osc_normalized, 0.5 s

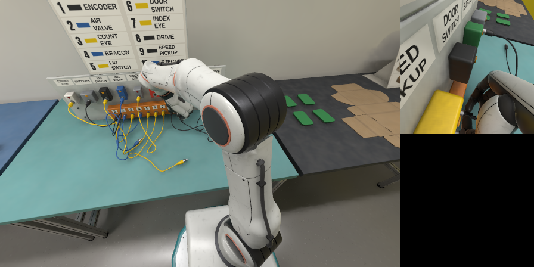R 637 179 888, 36 26 -89, -8 -95 -31, 1, tips 22 49 155, 26 80 157, 9 64 89, -14 61 79, -31 60 72. Base. Head -8 49. Camera 19 147 1410, 65 -9 -75, -14 -99 0

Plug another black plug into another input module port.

[0.000, 0.000, 0.000, 0.000, 0.000, 0.000, 0.80, 0.008, -0.049, 0.002, -0.007, 0.067, -0.005, 0.000, -0.021, 0.070, 0.001, -0.023, 0.048, 0.000, -0.019, 0.039, 0.000, 0.000, 0.000, 0.000, 0.000]
